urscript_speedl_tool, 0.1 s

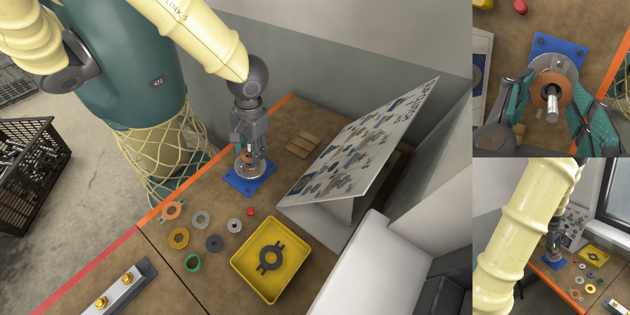R 5 477 393, 0 100 0, -73 0 68, 55. Base. Camera 588, -6 79 61, 100 7 0

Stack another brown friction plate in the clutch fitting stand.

speedl(in_tool([0.000, 0.000, 0.000, 0.00, 0.00, 0.00]), a=5)
rq_move(143)
set_base([0.000, 0.000, 0.00])
